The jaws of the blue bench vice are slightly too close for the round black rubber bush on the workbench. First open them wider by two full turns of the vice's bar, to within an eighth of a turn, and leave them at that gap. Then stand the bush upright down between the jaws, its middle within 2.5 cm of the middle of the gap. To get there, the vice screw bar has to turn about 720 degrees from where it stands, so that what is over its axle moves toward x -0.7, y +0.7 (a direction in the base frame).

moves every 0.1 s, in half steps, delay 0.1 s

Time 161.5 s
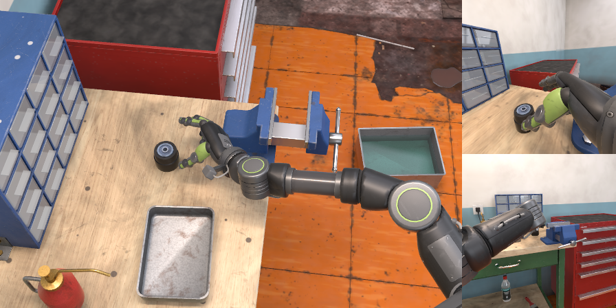C557 R468767433422559518502473596084t516500613i525599610m507600614r488546564l474544558e578739375

R502520496e502524500
hold
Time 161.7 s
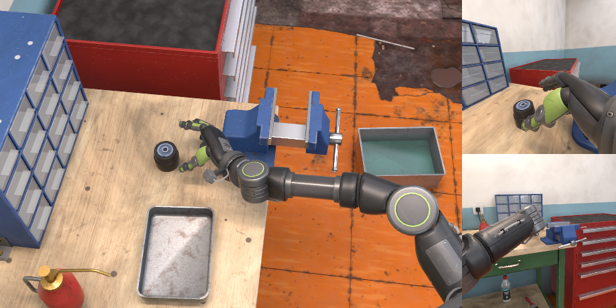C557 R468770433422559518502473596084t516500613i525599610m507600614r488546564l474544558e578742375

hold
R500502498
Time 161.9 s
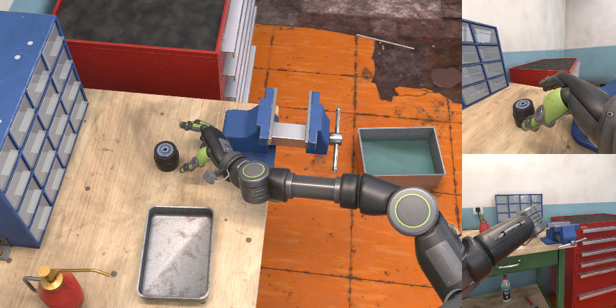C557 R469769433422559518502472596084t516500613i525599610m507600614r488546564l474544558e578742375

hold
hold
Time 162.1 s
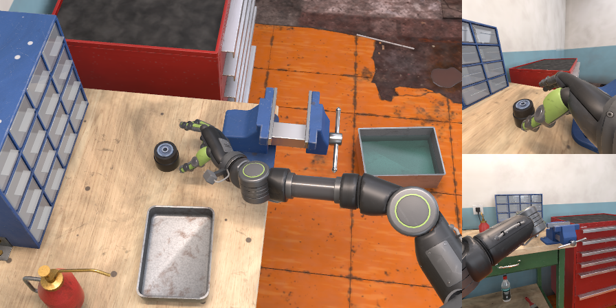C557 R468770433422559518502473596084t516500613i525599610m507600614r488546564l474544558e578742375

R486518500
R470534503498502500500
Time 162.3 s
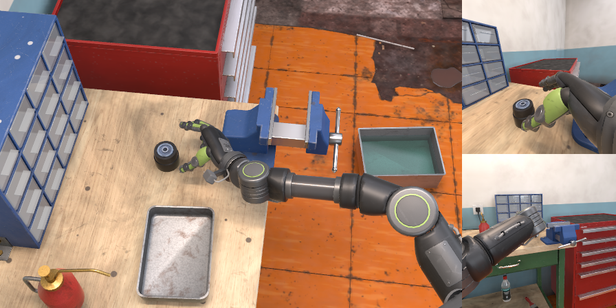C557 R468771433422559518502473596084t516500613i525599610m507600614r488546564l474544558e576743375

R459544507
R455544507
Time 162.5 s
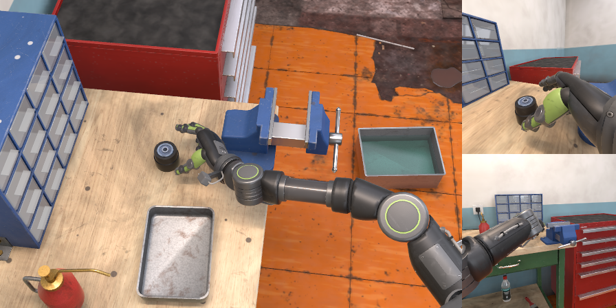C557 R463775434422560518502474596084t516500613i525599610m507600614r488546564l474544558e571747373

R461536507
R470526503
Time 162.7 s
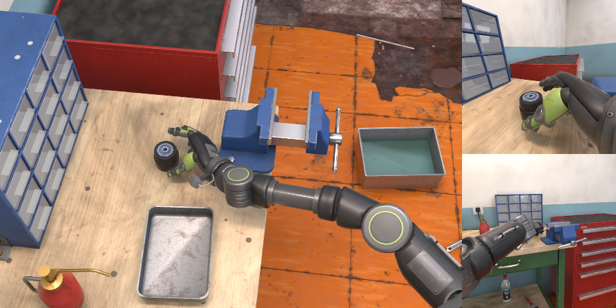C557 R459779435422560518502474596084t516500613i525599610m507600614r488546564l474544558e565752369

R484514502
R496504498500502500500
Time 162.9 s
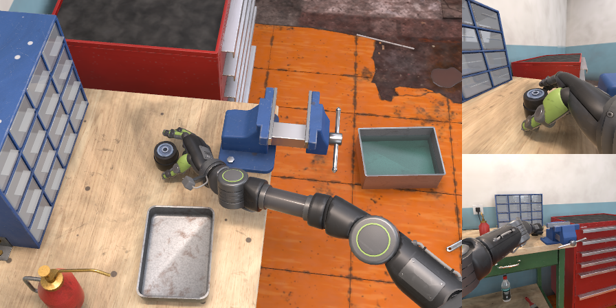C557 R457781435422560518502474596084t516500613i525599610m507600614r488546564l474544558e561755366

hold
hold
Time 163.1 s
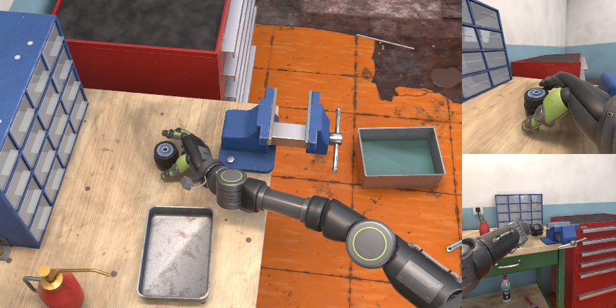C557 R457781435422560519503474596084t516500613i525599610m507600614r488546564l474544558e561755365

R500502498
hold
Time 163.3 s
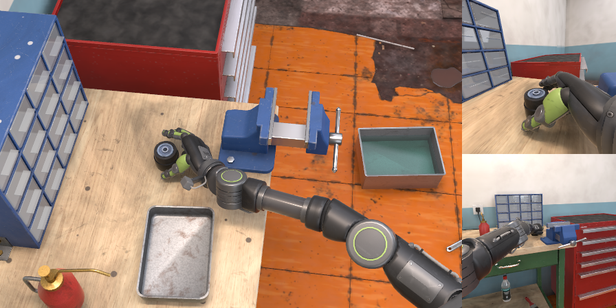C557 R457781435422560519503474596084t516500613i525599610m507600614r488546564l474544558e561755365

hold
hold
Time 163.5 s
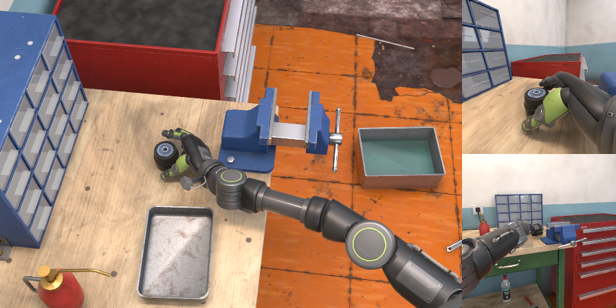C557 R457781435422560519503474596084t516500613i525599610m507600614r488546564l474544558e561755365

hold
R502500498
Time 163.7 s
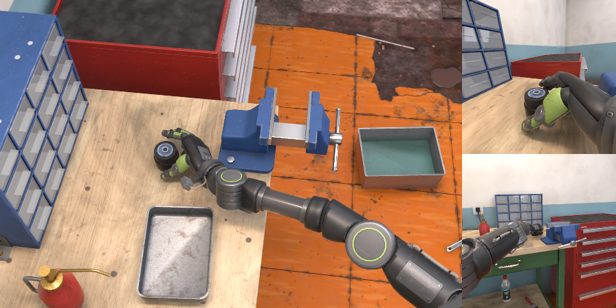C557 R457781435422560519503474596084t516500613i525599610m507600614r488546564l474544558e561755365

R504500498
hold
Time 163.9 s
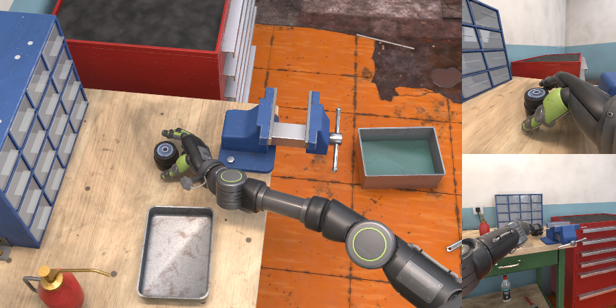C557 R457781435422560519503474596084t516500613i525599610m507600614r488546564l474544558e561755366

R504500496
hold
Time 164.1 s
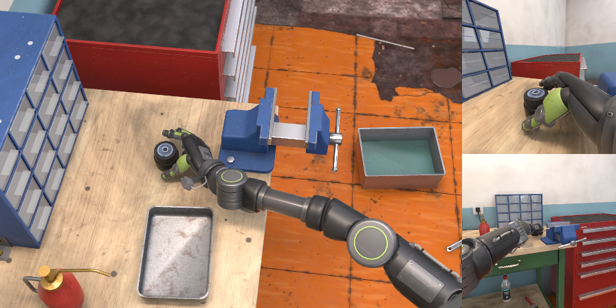C557 R457781435422560519503474596084t516500613i525599610m507600614r488546564l474544558e561755366

R502500498
hold
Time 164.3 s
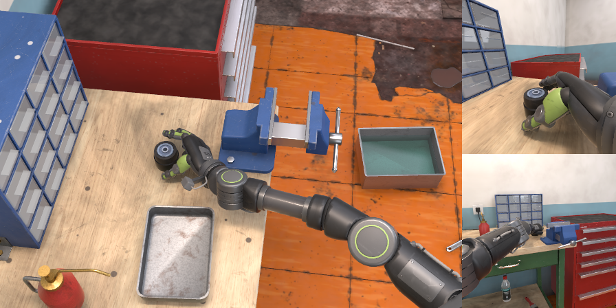C557 R457781435422560519503474596084t516500613i525599610m507600614r488546564l474544558e562754366

Rt500505500i500495502m500495500
Rt500511500i500490503m500489500
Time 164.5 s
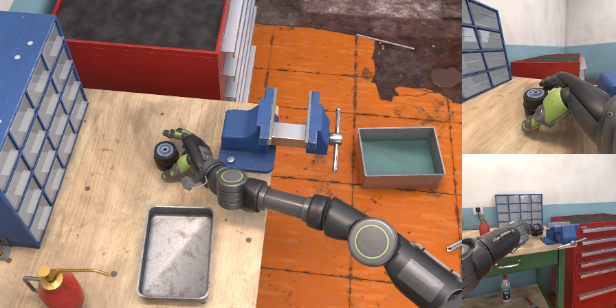C557 R457781435422560519503474596082t516501614i525598611m507599614r488546564l474544558e562754366

Rt500511500i500490503m500488500
Rt500510500i500491502m500488500
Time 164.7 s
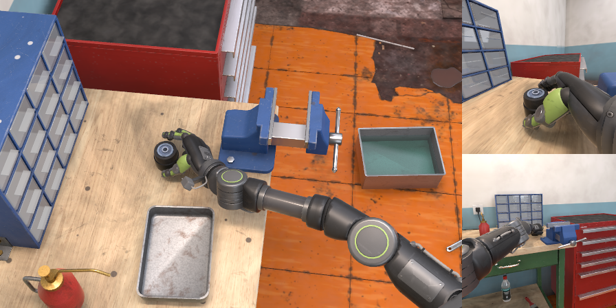C557 R457781435422560519503474596066t516509614i525591612m507590614r488546564l474544558e562754366

Rt500510500i500502500m500488500
Rt500505500i500497501m500499500
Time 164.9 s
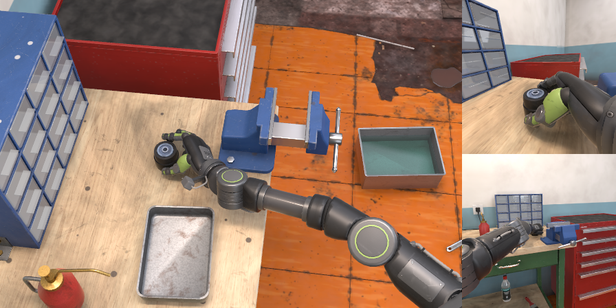C557 R457781435422560519503474596061t516510614i526590613m507583614r488546564l474544558e562754366

Rt501519498i500490501m500496499r500500498l500500498
Rt503531494i499482502m500490498
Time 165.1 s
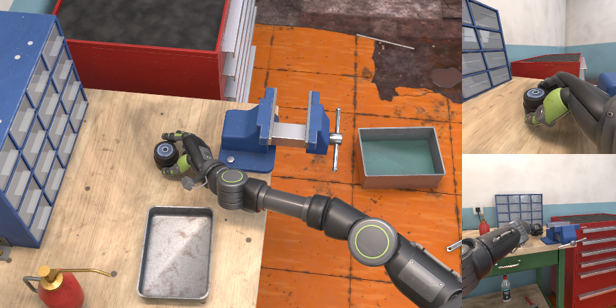C557 R457781435422560518503474597059t516512614i526590613m507583614r488546563l474544558e562754366

Rt503535492i499482501m500487498r500500497
Rt504537489i499479500m499486497l500500498
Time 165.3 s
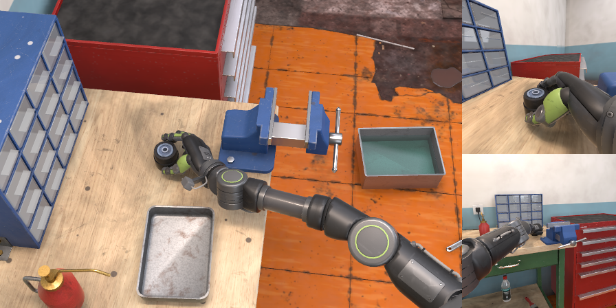C557 R457781435422560518503474597056t516513614i526588613m507581614r488546562l474544556e562754366

Rt504538489i499478500m499486497r500500498
Ri498480500r500500498l501500498
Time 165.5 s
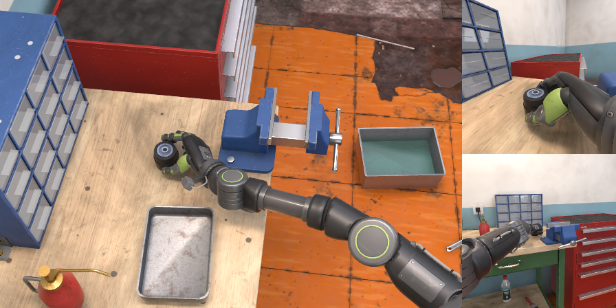C557 R457781435422560518503474597055t516513613i526586613m506580614r488546560l474544555e562754366

Rr500500498l501500498
hold
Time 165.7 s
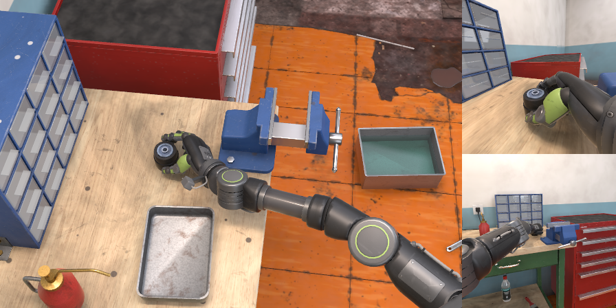C557 R457780435422560518503474597055t516513614i525586613m506580614r488546559l475544554e562754366

R504496496r500500498l500500498
R507490489502498500500
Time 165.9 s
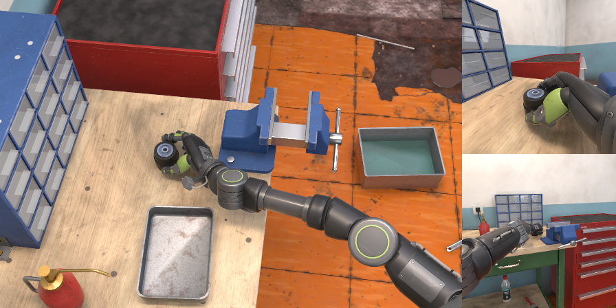C557 R458780435422560518503474597054t516513614i525587613m506580614r488546558l475544553e562754367

R519486474502492500500
R533486458500490500500r500501498l500500499
